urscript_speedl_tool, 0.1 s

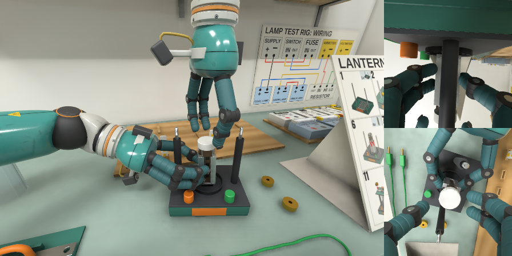R 28 108 237, 0 100 0, -35 0 94, 48, tips 0 -33 146, 12 32 147, -12 32 147. L 12 187 240, 94 34 1, -1 0 100, 25, tips 0 21 145, 12 -21 146, -12 -21 146. Base. Head -16 24. Camera 1077, 0 41 91, 100 0 0

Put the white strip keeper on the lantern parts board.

speedl(in_tool([-0.007, 0.006, 0.065, 0.00, 0.00, 0.00]), a=5) # right
rq_move(159) # right
set_thumb([0.000, 0.000, 0.000]) # right
set_index([0.000, 0.000, 0.000]) # right
set_middle([0.000, 0.000, 0.000]) # right
speedl(in_tool([0.000, 0.000, 0.000, 0.00, 0.00, 0.00]), a=5) # left
rq_move(234) # left
set_thumb([0.000, 0.000, 0.000]) # left
set_index([0.000, 0.000, 0.000]) # left
set_middle([0.000, 0.000, 0.000]) # left
set_base([0.000, 0.000, 0.00])
set_head([0.00, 0.00])
